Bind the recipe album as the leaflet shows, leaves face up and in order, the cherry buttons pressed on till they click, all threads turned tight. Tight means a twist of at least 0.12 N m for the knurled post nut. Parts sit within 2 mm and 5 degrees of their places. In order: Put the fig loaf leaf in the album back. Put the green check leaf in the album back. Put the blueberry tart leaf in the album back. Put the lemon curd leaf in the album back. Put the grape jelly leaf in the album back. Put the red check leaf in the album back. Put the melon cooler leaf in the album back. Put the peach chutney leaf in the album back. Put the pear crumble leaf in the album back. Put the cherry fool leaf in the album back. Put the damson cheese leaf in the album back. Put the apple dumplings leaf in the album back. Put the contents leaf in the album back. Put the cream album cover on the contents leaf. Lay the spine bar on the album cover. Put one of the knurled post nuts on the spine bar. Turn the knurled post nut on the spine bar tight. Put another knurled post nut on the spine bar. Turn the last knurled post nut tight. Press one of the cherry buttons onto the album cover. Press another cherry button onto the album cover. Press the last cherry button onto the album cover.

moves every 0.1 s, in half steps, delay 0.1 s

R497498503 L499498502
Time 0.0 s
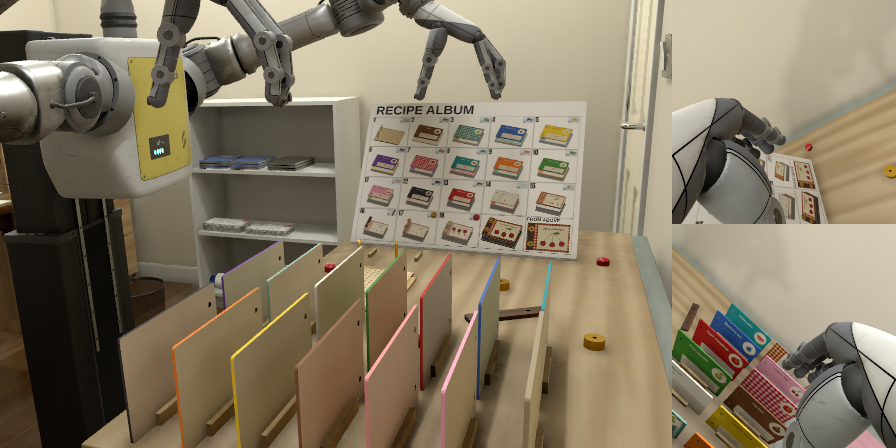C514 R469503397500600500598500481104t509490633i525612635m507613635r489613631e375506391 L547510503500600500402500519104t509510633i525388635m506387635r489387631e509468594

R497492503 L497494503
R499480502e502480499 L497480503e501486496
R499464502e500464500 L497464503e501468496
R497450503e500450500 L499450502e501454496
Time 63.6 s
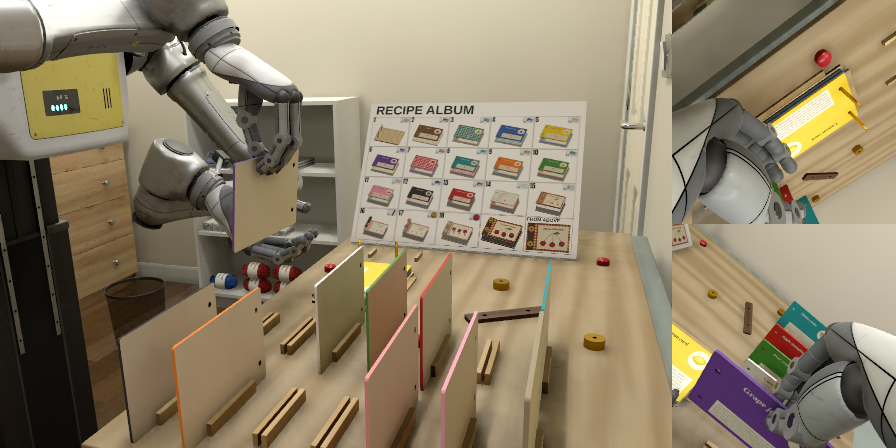C514 R477526442490599504595511471000t517542634i524557636m506556635r489553631e407487374 L484554472594485468485401502027t515471634i525428635m507428635r488427631e462555560

R591490561516498535500t500516494 L520484498493500462500
R588494560516498535500t500516494 L518484499493500462500
R588496558514498535500t500516494 L518484499493500462500
R589498557514500535500t500516494 L521484500493500462500
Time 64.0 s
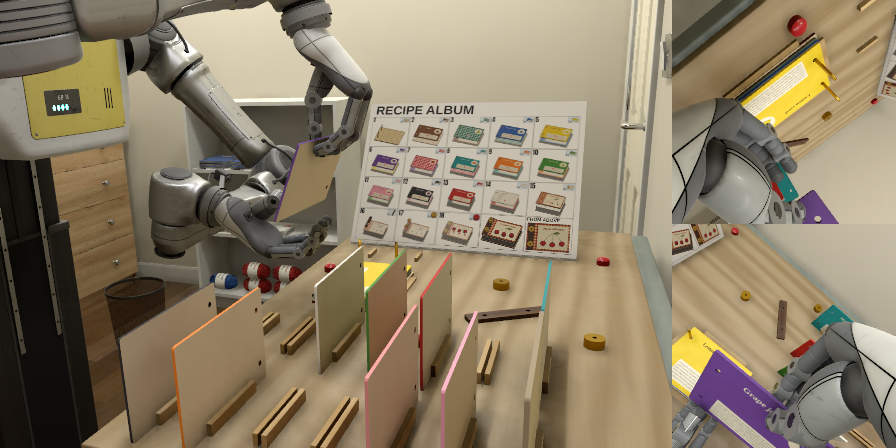C514 R494523454464592515589539476000t517542634i524557636m506556635r489553631e428483390 L488550471586459470460409507027t515471634i525428635m507428635r488427631e466552561

R589500557514500533500t500516494 L520482498493500462500
R584504559516498533500t499516494 L522482498493500462500
R569512557513498530500t499516494 L520484498494500464500
R527526544507500519500t499516494 L513488501496502478500e504494501
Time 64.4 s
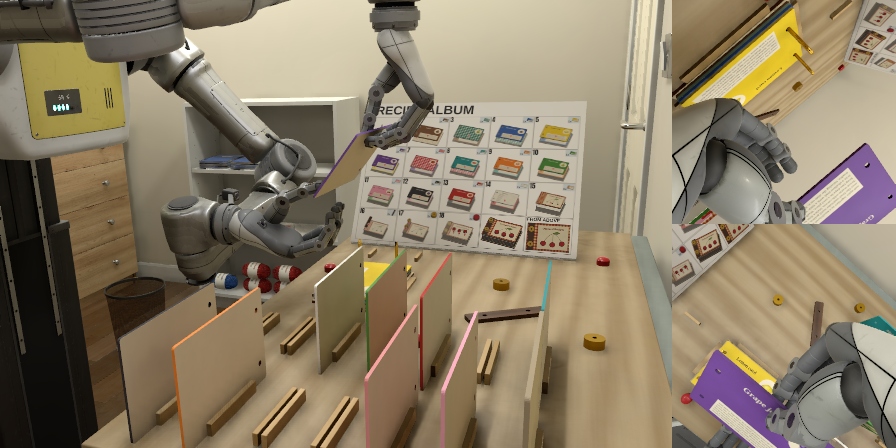C514 R512522466440577524575564483000t517542634i524557636m506556635r489553631e445480414 L492546471572436473437423511027t515471634i525428635m507428635r488427631e469548560

R487534527t499516494
R475524507t499516494
Rt499516494
R497502497t499516494
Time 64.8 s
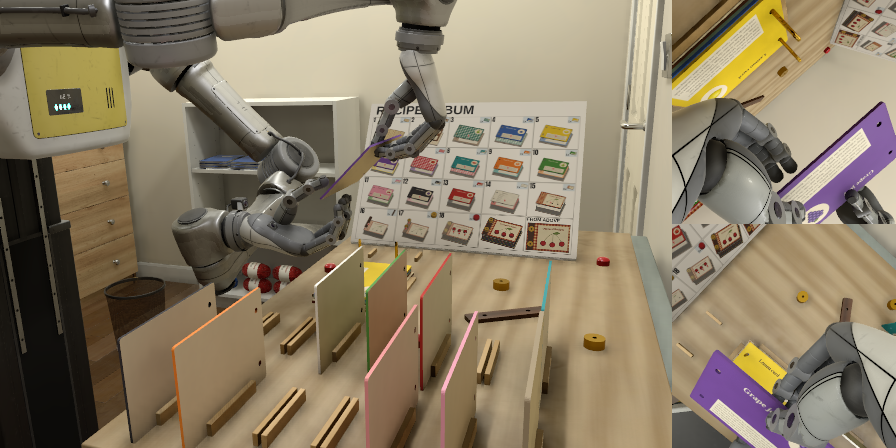C514 R514527473434570526569570485000t517542634i524557636m506556635r489553631e449482423 L494544471566429474430430513027t515471634i525428635m507428635r488427631e470548560

R500502500t499516494
Rt499516494
Rt499516494
Rt499516494 L496498499
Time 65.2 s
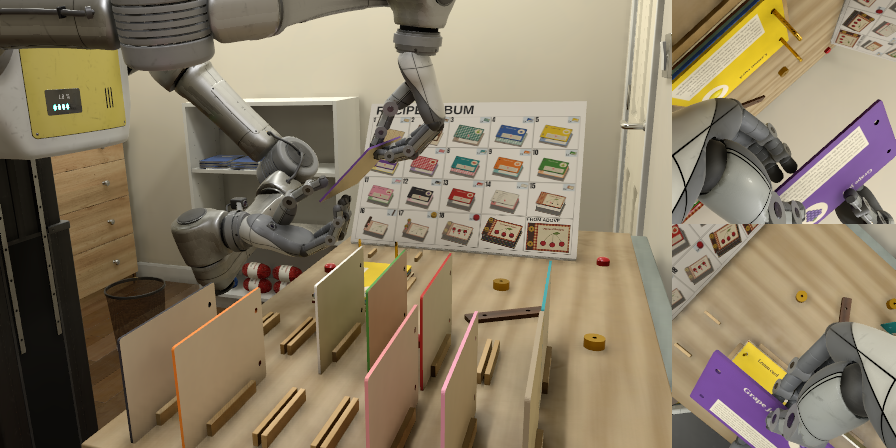C514 R514528473434571526570570485000t517542634i524557636m506556635r489553631e449483423 L494544471566429474430430513027t515471634i525428635m507428635r488427631e469548560

R495498497t499516494
Rt498516494
Rt498516494
Rt498516494i499491497
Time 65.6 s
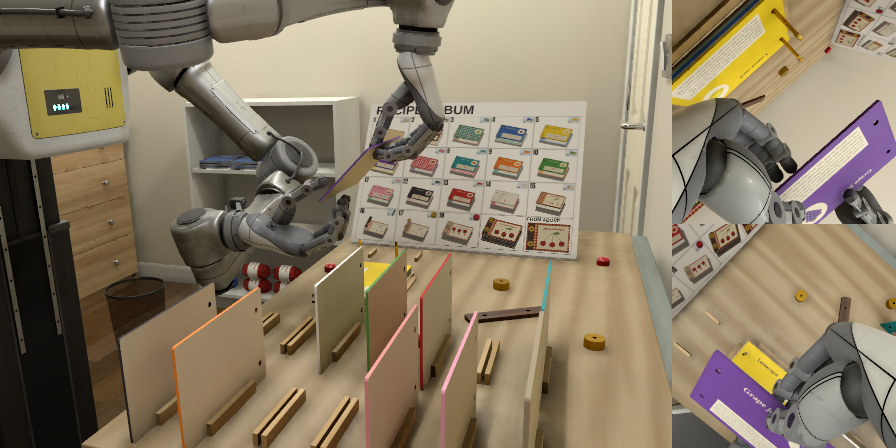C514 R513528472434571526570570485000t517542634i524557636m506556635r489553631e449483422 L494544471566429474430430513027t515471634i525428635m507428635r488427631e469548560

Rt498516494
Rt498516494 L500498500t501496500i500503500m500503500r500503500
Rt498516494 L501500498498500499500t501494500i500505500m500504500r500504500
Rt498516494 L501500496i500505500m500504500r500504500
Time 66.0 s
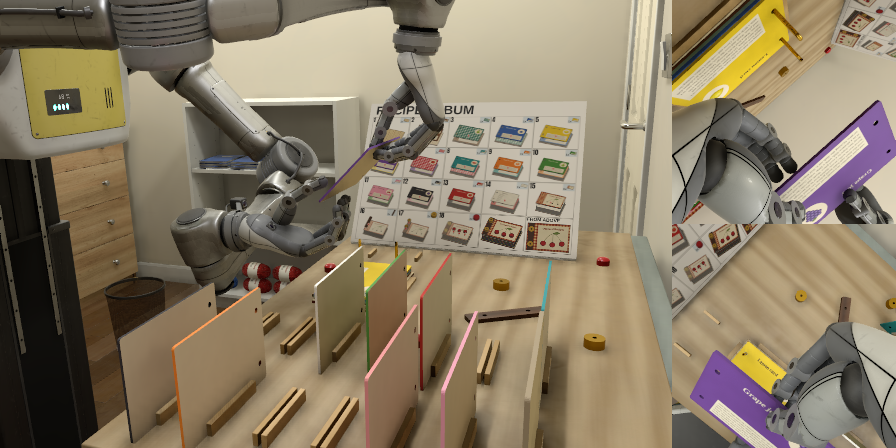C514 R513528472434571526570570485000t517542634i525557636m506556635r489553631e449483422 L494544471566429474430430513025t515470634i525428635m507428635r488428631e469548560

Rt498516494 Lt501496500i500505500m500504500r500504500
Rt498516494 L498498501500498500500t501496500i500505500m500504500r500504500
Rt498516494 Li500505500m500504500r500504500
Rt498516494 L498498501500500500500t501496500i500505500m500505500r500505500
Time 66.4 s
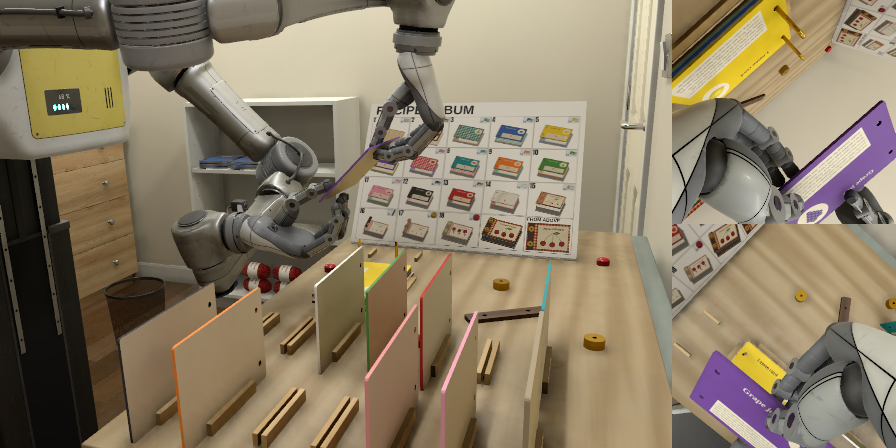C514 R513528472434571526570570485000t517542634i525557636m506556635r489553631e449483422 L494545470566429475429430513013t516463634i525435636m507434635r488433631e469548559

Rt498516494 Lt501496500i500506500m500505500r500505500
Rt498516494 Li500506500m500505500r500505500
Rt498516494i498490496 Lt501496500i500505500m500505500r500505500
Rt498516494 Lt500501500i499501499m500505500r500505500
